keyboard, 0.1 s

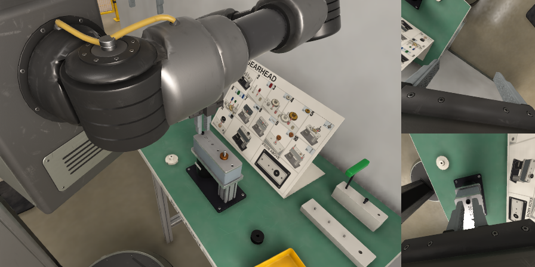R 5 546 614, 0 100 0, 84 0 54, 18. L -178 298 928, 0 100 0, -83 0 55, 110. Base. Camera 1554, 0 68 73, 100 0 0

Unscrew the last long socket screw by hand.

R> f3
